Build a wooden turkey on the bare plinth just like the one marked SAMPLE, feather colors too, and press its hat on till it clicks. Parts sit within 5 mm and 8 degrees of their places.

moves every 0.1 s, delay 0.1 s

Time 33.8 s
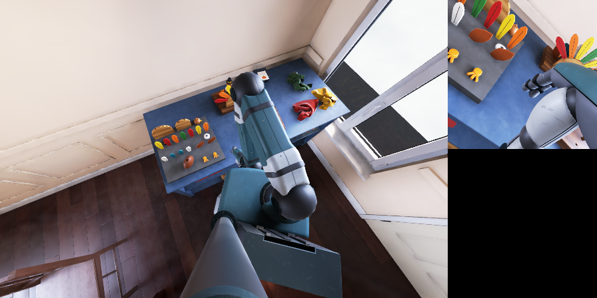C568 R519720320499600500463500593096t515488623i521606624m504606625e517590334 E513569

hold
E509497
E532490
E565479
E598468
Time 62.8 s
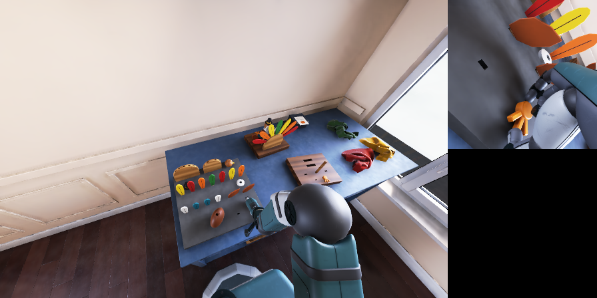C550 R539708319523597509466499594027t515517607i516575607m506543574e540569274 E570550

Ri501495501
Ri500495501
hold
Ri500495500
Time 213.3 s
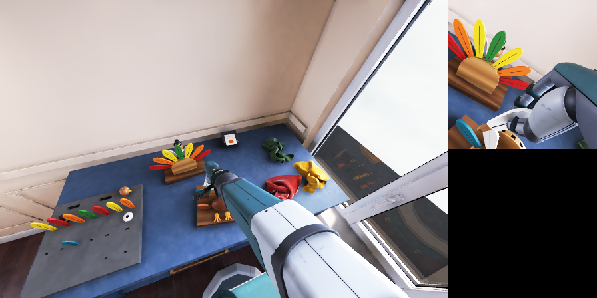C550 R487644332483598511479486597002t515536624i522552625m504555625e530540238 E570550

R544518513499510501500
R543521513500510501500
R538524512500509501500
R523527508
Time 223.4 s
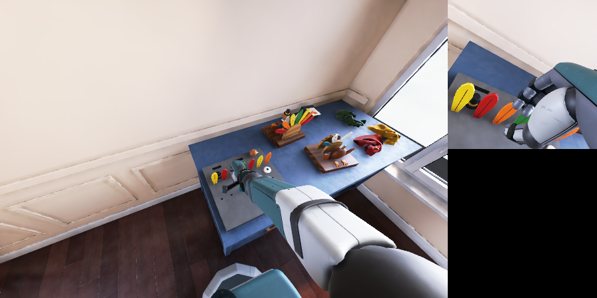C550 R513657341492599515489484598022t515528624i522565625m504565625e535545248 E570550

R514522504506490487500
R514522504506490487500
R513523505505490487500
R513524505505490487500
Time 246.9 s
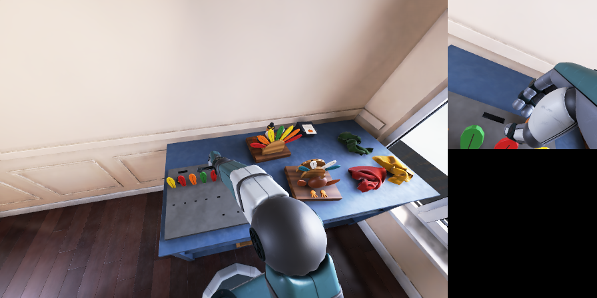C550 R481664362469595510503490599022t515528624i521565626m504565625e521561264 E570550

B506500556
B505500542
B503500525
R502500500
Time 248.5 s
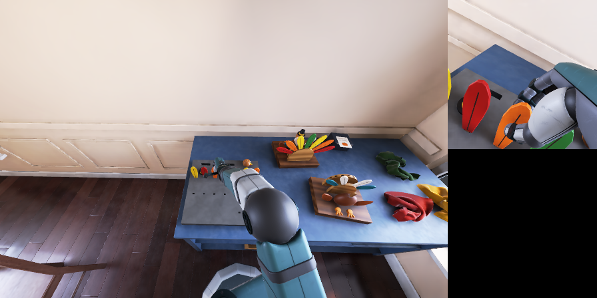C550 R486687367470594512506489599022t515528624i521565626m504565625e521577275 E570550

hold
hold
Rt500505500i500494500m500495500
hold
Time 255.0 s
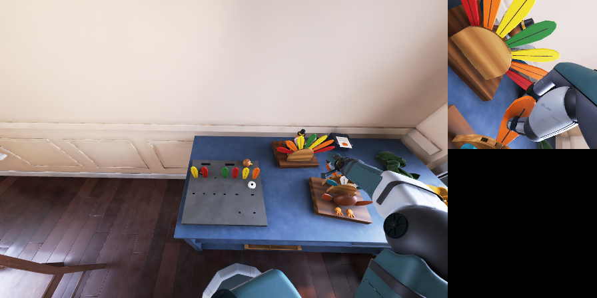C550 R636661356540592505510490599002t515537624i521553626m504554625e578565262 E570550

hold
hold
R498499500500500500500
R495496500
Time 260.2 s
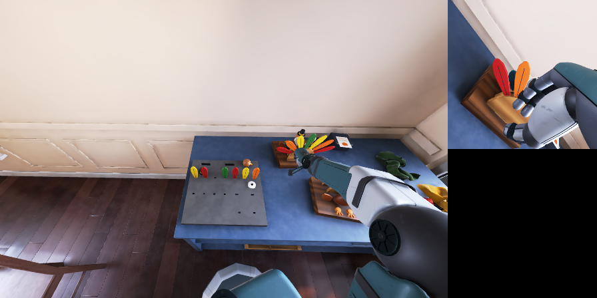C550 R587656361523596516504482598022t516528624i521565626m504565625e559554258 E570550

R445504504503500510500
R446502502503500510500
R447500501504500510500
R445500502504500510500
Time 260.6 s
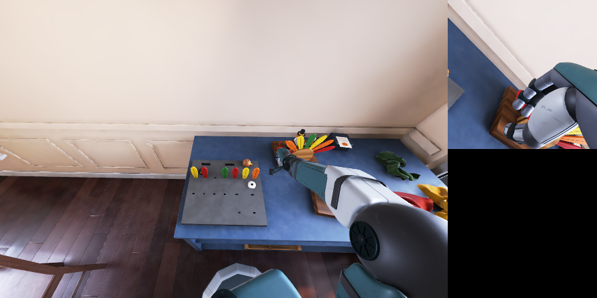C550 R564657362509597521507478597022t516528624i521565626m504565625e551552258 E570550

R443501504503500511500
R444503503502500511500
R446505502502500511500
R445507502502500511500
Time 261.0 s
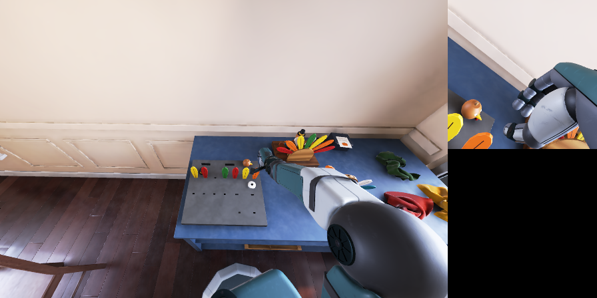C550 R540658363493597525511476596022t516528624i521565626m504565625e544553259 E570550

R444507503501499511500
R444506503501499511500
R444505502501499511500
R445505501500499511500
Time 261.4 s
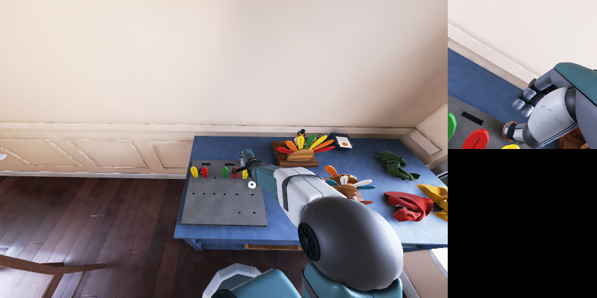C550 R516661365478594526513476596022t516528624i521565626m504565625e535556262 E570550

R445505502500498510500
R446507502500498509500
R446508502500498509500
R446509502499497508500
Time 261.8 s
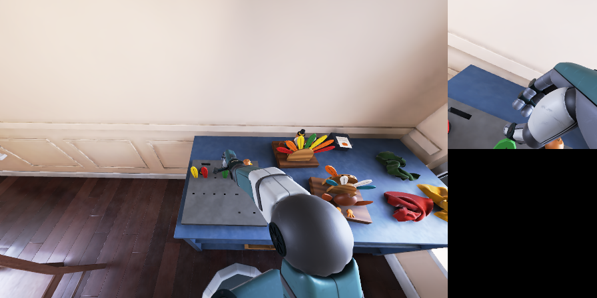C550 R493663366464590525514479597022t516528624i521565626m504565625e527560265 E570550

R448509504499497507500
R456511503500498506500
R465513500500498505500
R480509499
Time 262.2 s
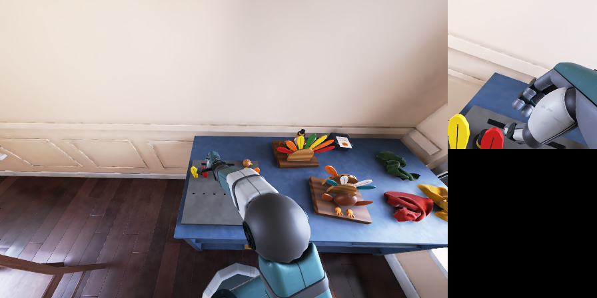C550 R473669367455587522512482598022t516528624i521565626m504565625e519567268 E570550

hold
R499499499
R500499499500500500500
R499503500
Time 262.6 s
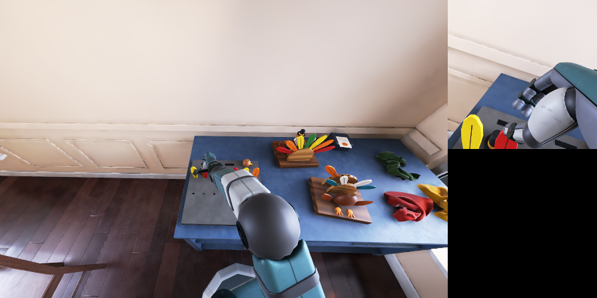C550 R472669367455586522512481598022t516528624i521565626m504565625e518568268 E570550

R499519501500499499500
R498535501
R498541501
R499537500
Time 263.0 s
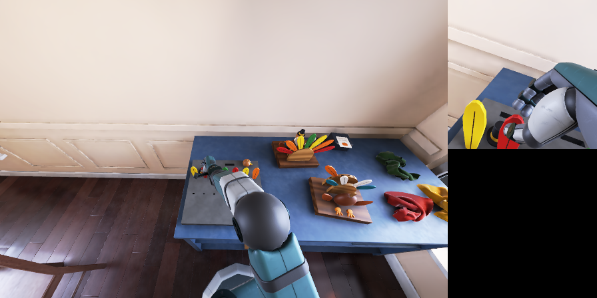C550 R471681367455587521511482598022t516528624i521565626m504565625e516576273 E570550

R500522500500500500500
hold
hold
hold
hold
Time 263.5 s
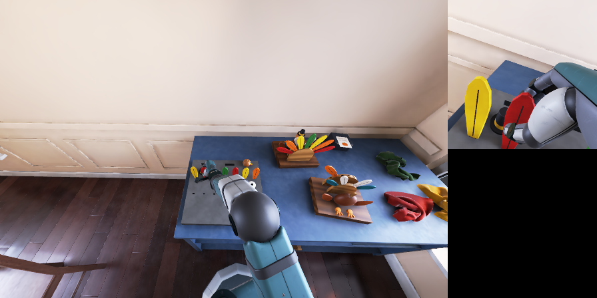C550 R471687367455587521511482598022t516528624i521565626m504565625e515580275 E570550

Rt499505500i500494500m500495500
hold
Ri500493499m500495500
Rt500504500i500493499m500495500
Rt500504500i500494500m500495500
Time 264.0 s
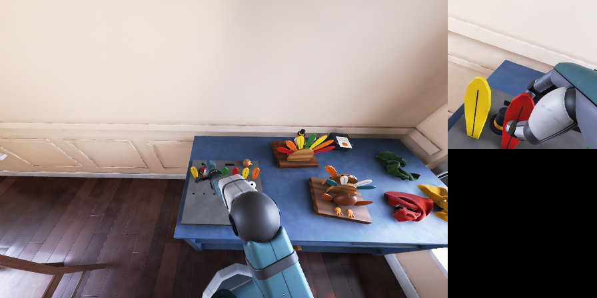C550 R471687367455587521511482598010t515533624i521558625m504559625e515580275 E570550

Rt500504500m500495500
Rt500504500i500495500m500495500
Rt500499500i500497500m500495500
Rt500502499i500497499m500499499
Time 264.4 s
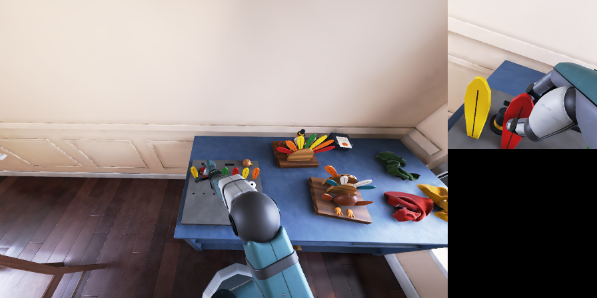C550 R471687367455587521511482598004t515535625i521554626m504554626e515580275 E570550

Rt501507498i499496498
Rt501512496i499494497m500500498
Rm500498499
R500499500t501511497m500497499
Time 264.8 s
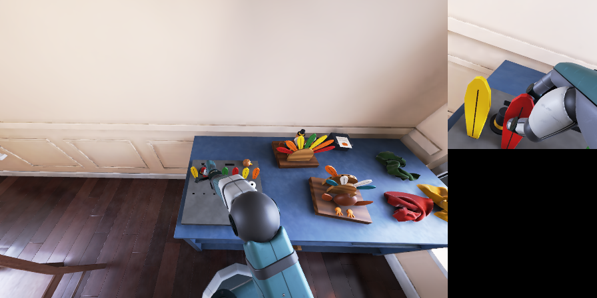C550 R471687367455587521511482598002t515537624i521553625m504555625e515580275 E570550

R500493500t501510497i499493497
R500487501
R500484501
R501482501500500499500
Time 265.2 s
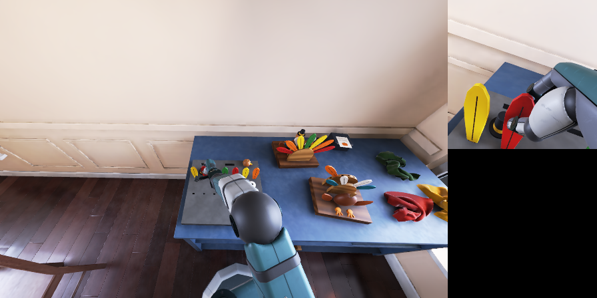C550 R471682367455587521511482598002t515537624i520554625m504554625e516577274 E570550

R509477504501499497500
R520471509502499495500
R531473515503499492500
R538479520503498489500
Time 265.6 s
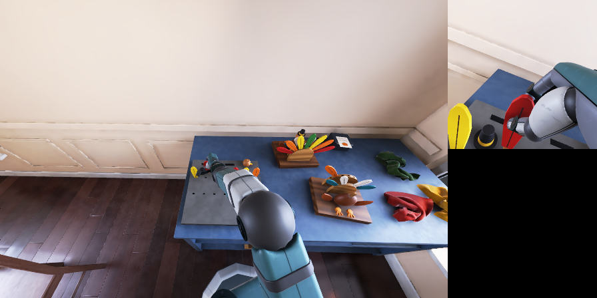C550 R481671373464590524507477597002t515537624i520553625m504554625e520571271 E570550

R542484523504497487500
R544487523504497486500
R544488521503497486500
R542489519503497487500
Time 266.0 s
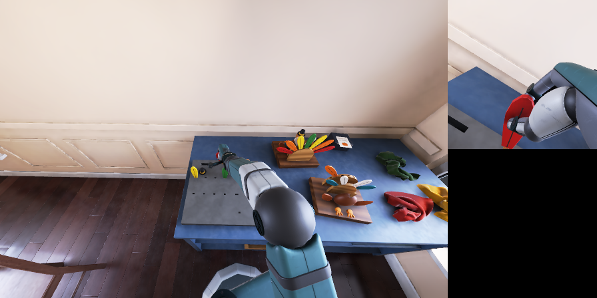C550 R500665382481594527498472596002t515537624i520553625m504554625e527570272 E570550

R541489520502499489500
R539489520501500492500
R525494512501500495500
R509498504
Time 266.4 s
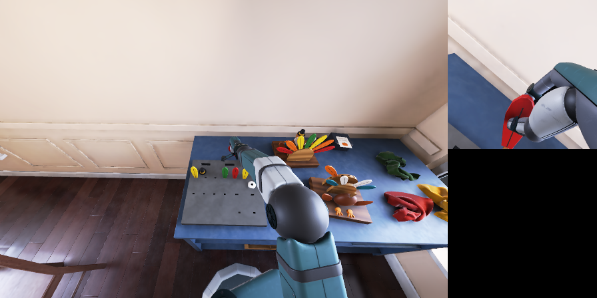C550 R512662388491595528494471595002t515537624i520553625m504554625e533571274 E570550

hold
hold
hold
R501500499
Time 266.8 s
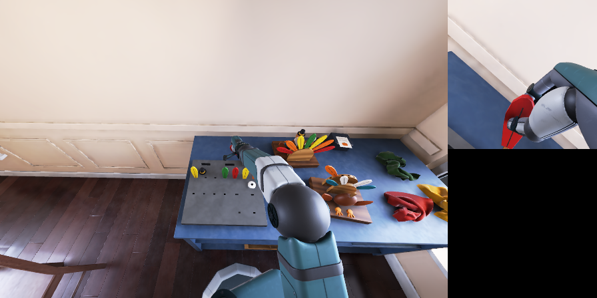C550 R513662389491595529494471595002t515537624i520553625m504554625e533571274 E570550

R501500499 B501500497
B505500485
B510500467
R503500501 B514499451
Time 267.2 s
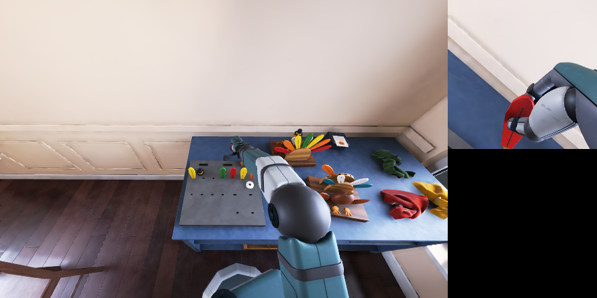C550 R514662388491595529494471595002t515537624i520553625m504554625e534571274 E570550

R503500500 B517499440
R501499499500500501500t500509497i500493498 B519499435
B520499435
R501500500500500500500 B519499439
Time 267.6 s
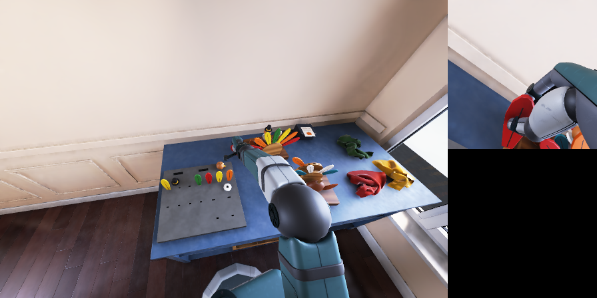C550 R514662388491595529495471595002t515537624i521553626m504554625e533571274 E570550

R500500500 B516499448
B511500461
R498499499 B506500477
R498499499 B500500492
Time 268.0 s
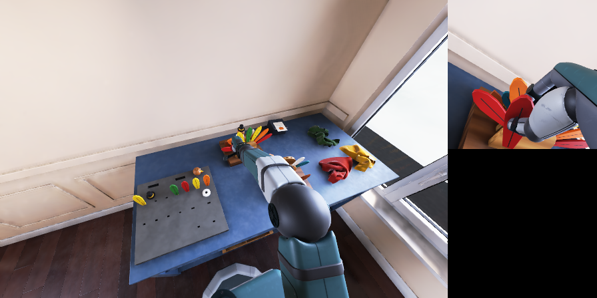C550 R513662388491595529494471595002t514537624i521553626m504554625e533571274 E570550

R498500499 B491500499
B479500501
B467500499
B456500499
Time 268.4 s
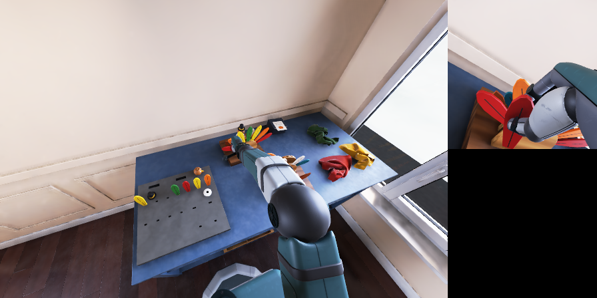C550 R513662388491595529494471595002t514537624i521553626m504554625e533571274 E570550

R500499500 B448500498
B441500498
B437500498
B435500499
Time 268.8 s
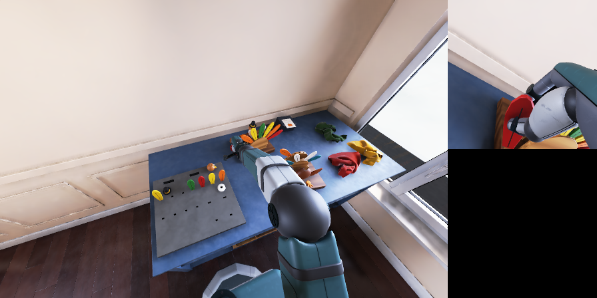C550 R513662388491595529494471595002t514537624i521553626m504554625e533571274 E570550

B435500499
B437500499
B442500499
B448500499
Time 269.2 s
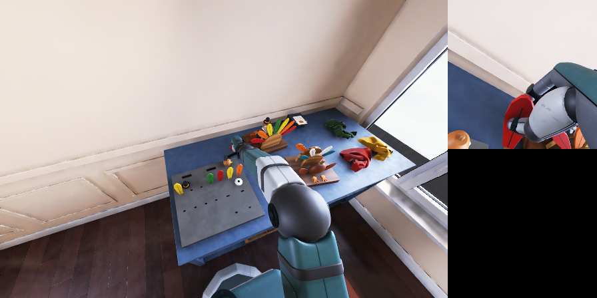C550 R513662389491595529494471595002t514537624i521553626m504554625e534571274 E570550

B457500499
B467500499
B479500500
B491500501
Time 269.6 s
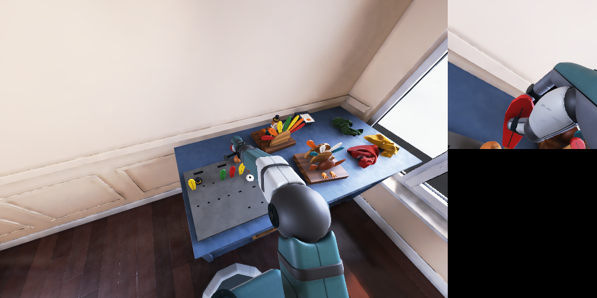C550 R514662389491595529494471595002t514537624i521553626m504554625e534571274 E570550

B499500509
B501500524
R498500499 B500500541
B500500555
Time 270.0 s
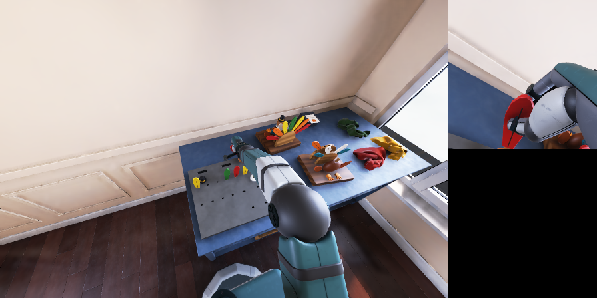C550 R513662388491595529494471595002t514537624i521553626m504554625e533571274 E570550

R498499500 B500500564
R500499500500500500500 B500500567
B500500565
B500500558
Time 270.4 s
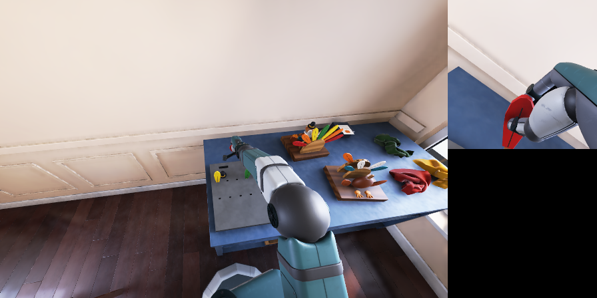C550 R513662388491595529494471595002t514537624i521553626m504554625e533571274 E570550

R501500500 B500500546
B500500530
R501500500 B500500513
R502500500
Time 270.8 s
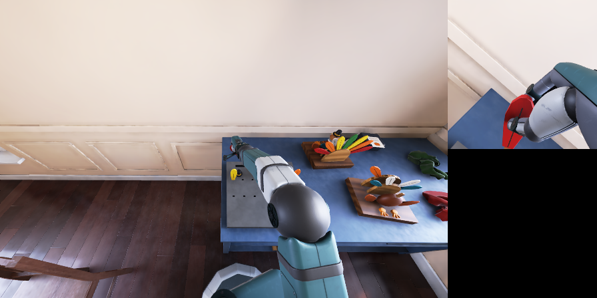C550 R513662389491595529494471595002t514537624i521553626m504554625e533571274 E570550

hold
hold
hold
R520502496500502499500
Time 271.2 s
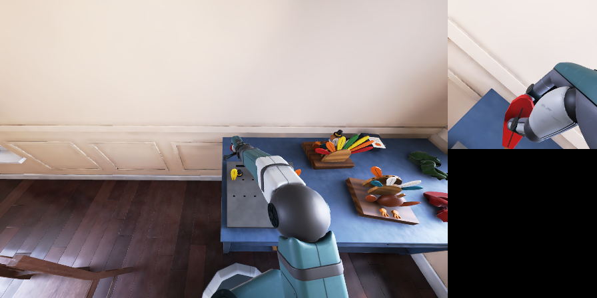C550 R513662389491595529494471595002t514537624i521553626m504554625e533571274 E570550

R541504492501504497500
R551504490501504496500
R552502491501504495500
R553501490500504494500
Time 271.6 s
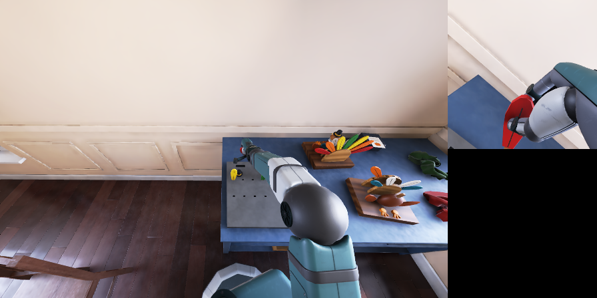C550 R533664385498595530498469595002t514537624i521553626m504554625e540568273 E570550

R553500489500504494500
R552500489500503493500
R552501491500503493500
R553501491500503492500
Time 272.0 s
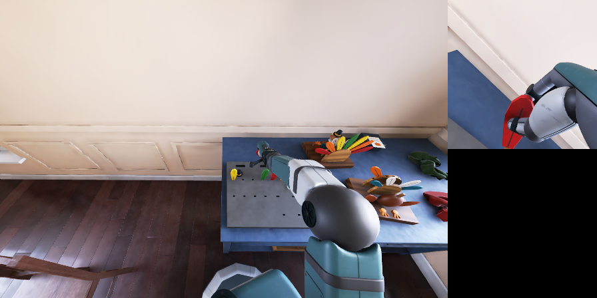C550 R555664381509595530500469595002t514537624i521553626m504554625e549565271 E570550

R554501489499503492500
R555500488499503492500
R555500489499503492500
R554503489499502491500
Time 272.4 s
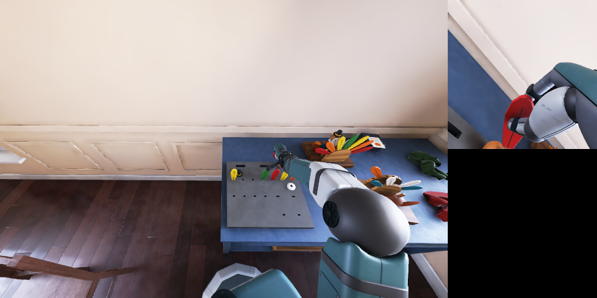C550 R578664376521593529501470595002t514537624i521553626m504554625e557565269 E570550

R552505489498502491500
R551503489498502492500
R552501489498502492500
R552501489498502492500
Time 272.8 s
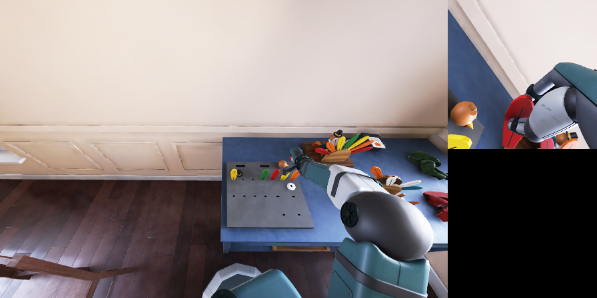C550 R601666372534591525500473596002t514537624i521553626m504554625e565566268 E570550

R553503488498502492500
R553505489497502492500
R553506490497502492500
R552506490497502492500
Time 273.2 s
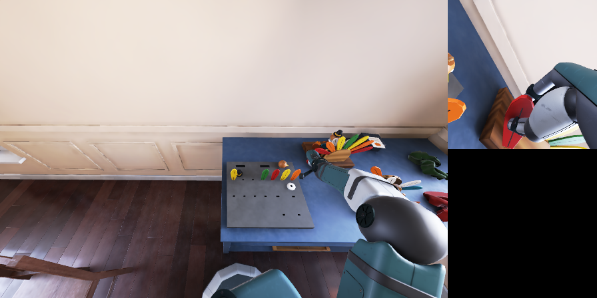C550 R623668367545587520500477597002t514537624i521553626m504554625e574570267 E570550

R553504490498502493500
R553503489497503493500
R553502489497503494500
R553502490497503494500
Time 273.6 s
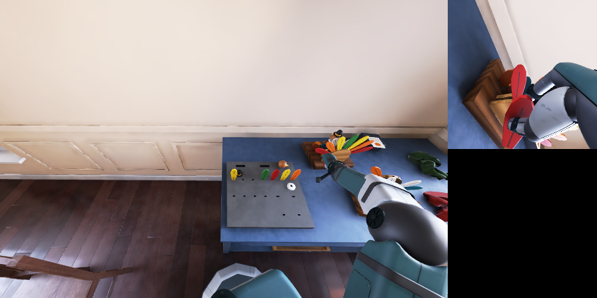C550 R646669363554583515502481598002t514537624i521553626m504554625e583576267 E570550

R554503490497503494500
R555503490498503495500
R553503490498504495500
R546505491498503497500
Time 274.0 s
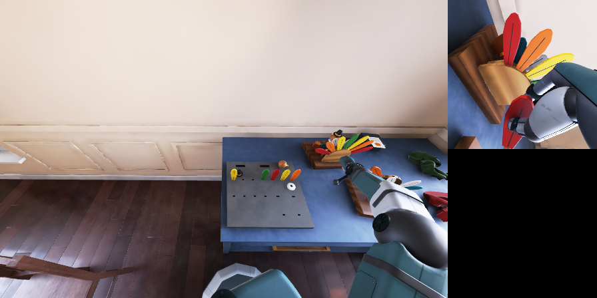C550 R669670359561579508505485599002t514537624i521553626m504554625e592586266 E570550

R535507494499503498500
R520505496
hold
hold
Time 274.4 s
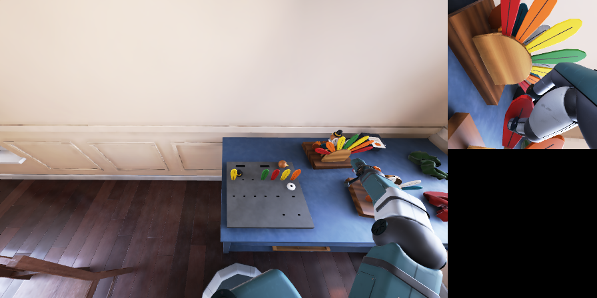C550 R679672357562578506508486599002t514537624i521553626m504554625e596593265 E570550

hold
R507503500500500499500
R512505500
R509505500
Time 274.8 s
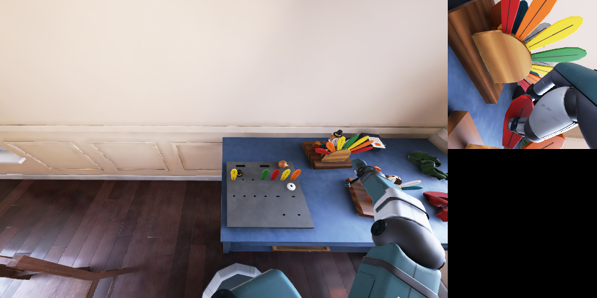C550 R682673357563578505508487599002t514537624i521553626m504554625e597596265 E570550

R503502500500500500500
hold
R499499500
hold
R501500500499499500500
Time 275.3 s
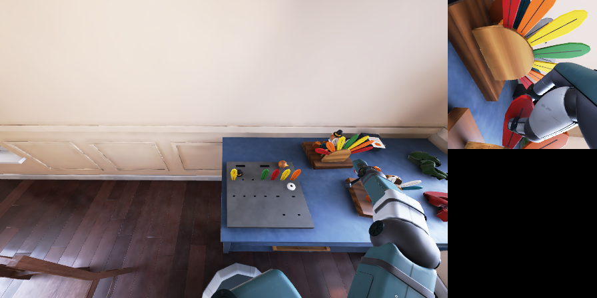C550 R682674357563578505508487599002t514537624i521553626m504554625e597597265 E570550

R502501501498499500500
R502502500
R503501500499500500500
R504501499
